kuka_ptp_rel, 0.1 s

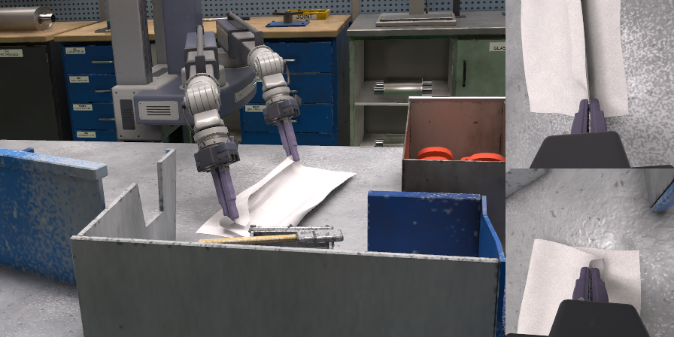R joints 72 146 149 11 -61 29, 333 -930 31, 31 -40 -86, -91 16 -40, 2. L joints -67 136 147 -8 -61 -35, 390 -556 31, 30 -40 -86, -90 17 -40, 2. Torso joints 528. Camera 700 -2167 550, -24 92 -31, 97 23 -5

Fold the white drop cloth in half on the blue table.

R: GRIP(0.0)
L: PTP_REL {A1 -0.09, A2 -0.2, A3 -0.2, A4 -0.04, A5 -0.05, A6 0.10}
L: GRIP(0.1)
